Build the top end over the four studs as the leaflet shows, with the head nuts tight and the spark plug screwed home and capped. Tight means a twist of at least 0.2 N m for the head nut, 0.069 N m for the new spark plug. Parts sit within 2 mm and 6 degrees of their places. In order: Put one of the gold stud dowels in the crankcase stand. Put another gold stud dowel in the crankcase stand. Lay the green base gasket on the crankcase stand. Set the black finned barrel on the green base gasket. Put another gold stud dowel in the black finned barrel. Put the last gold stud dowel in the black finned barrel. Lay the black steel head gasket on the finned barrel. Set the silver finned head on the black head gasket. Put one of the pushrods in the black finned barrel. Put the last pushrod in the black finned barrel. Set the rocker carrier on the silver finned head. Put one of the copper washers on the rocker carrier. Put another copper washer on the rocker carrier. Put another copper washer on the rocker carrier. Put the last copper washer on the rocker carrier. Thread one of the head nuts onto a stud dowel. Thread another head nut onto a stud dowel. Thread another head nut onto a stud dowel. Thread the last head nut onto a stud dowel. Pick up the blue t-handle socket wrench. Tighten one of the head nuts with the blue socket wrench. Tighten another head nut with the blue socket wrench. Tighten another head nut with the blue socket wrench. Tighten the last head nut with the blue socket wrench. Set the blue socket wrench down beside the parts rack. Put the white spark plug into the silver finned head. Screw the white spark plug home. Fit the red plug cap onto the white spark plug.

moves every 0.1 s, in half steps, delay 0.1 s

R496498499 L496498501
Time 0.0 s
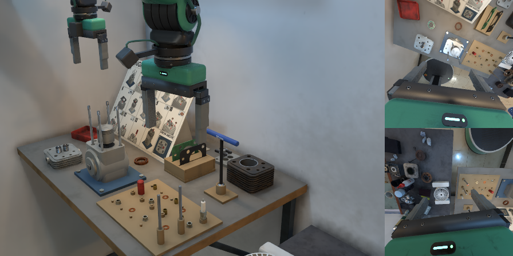C522 R492571424500600500422500563110e456445373 L428566538500600500578500437110e343497574

hold
L492494503499500504500
L487490510497500510500e507482495
L482482517495500519500e515464490
R498496500 L479470523489500524500e518458485
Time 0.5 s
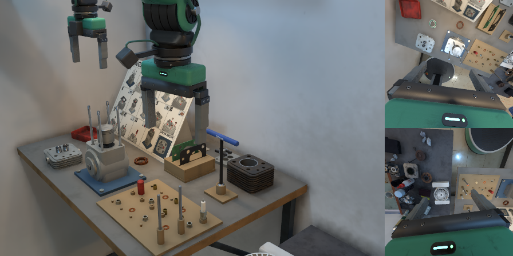C522 R492571424500600500422500563110e456446373 L427565539496600499578502437110e343495574

R498496500 L479456525486500526500e518448483
L479442525482498527500e518446481
L483424525479498525500e521436475
L489412522475498522500e522436471
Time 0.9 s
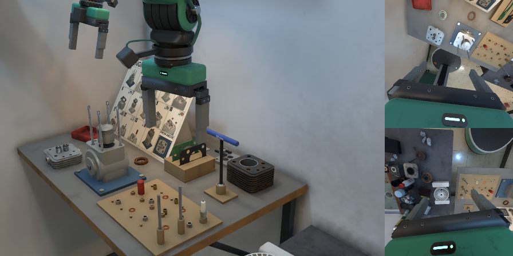C522 R492571424500600500422500563110e456445373 L423556544477597489577511437110e346484571

L496400517472496514500e518436471
L502392512471498508500e514440470
L505392507472498502500e514446470
L508398503473500498500e512454470
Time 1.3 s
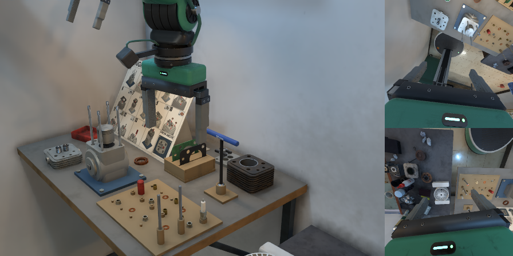C522 R492571424500600500422500563110e456445373 L423535548467589469577507436110e349469566

L508408501477500495500e510462472
L506428501483500494500e509474479
L502452500489500495500e508486485
L500476500495500497500
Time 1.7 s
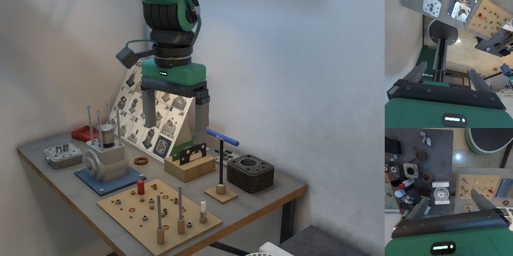C522 R492571424500600500422500563110e456445373 L426516549470584455577493436110e350459561

hold
L496498499
hold
hold
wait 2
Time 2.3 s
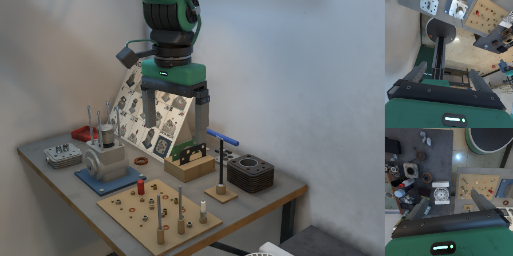C522 R492571424500600500422500563110e456445373 L426513549471583453577491437110e349458561

L492498499
hold
hold
L494498499
hold
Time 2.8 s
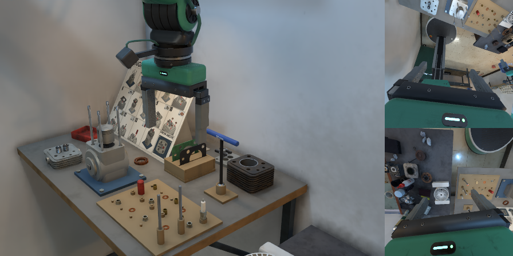C522 R492571424500600500422500563110e456445373 L426513549471583453577491437110e349458561

hold
B504499501
B514496502
B525493502
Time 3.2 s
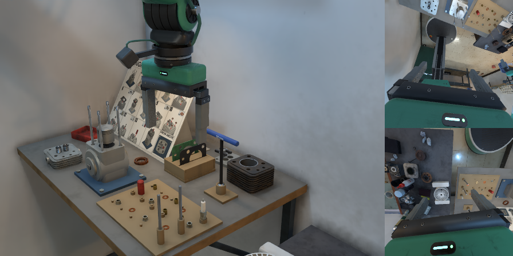C522 R492570424500600500422500563110e457445373 L425513549471583453577491437110e349458562

B535490503
B542488505
B547487506
B549486506
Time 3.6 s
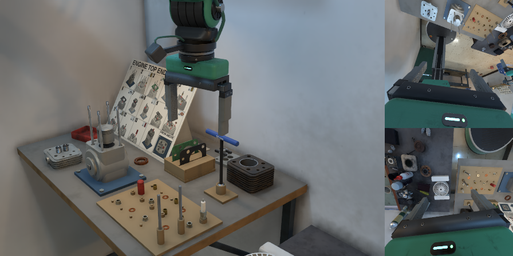C522 R505571434500600500422500562110e470446383 L437513559471583453578491437110e361459570

B548486505
B544488505
B537490504
B529492503
